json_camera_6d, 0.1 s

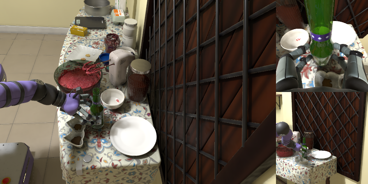R -175 86 878, 74 37 55, 17 70 -69, 63, tips 18 -41 147, 18 38 146, -18 38 146, -18 -38 147. Camera 769, 11 -71 -69
{"arm": {"position": [-0.175, 0.086, 0.878], "rotation": [0.645, -0.611, -0.458, 0.169, 0.699, -0.695], "gripper": 0.063, "thumb": [0.018, -0.041, 0.147], "index": [0.018, 0.038, 0.146], "middle": [-0.018, 0.038, 0.146], "ring": [-0.018, -0.038, 0.147]}}

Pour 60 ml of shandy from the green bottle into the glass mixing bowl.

{"arm": {"position": [-0.176, 0.086, 0.877], "rotation": [0.645, -0.611, -0.458, 0.169, 0.699, -0.695], "gripper": 0.051, "thumb": [0.018, -0.036, 0.147], "index": [0.018, 0.033, 0.147], "middle": [-0.018, 0.033, 0.147], "ring": [-0.018, -0.033, 0.147]}}
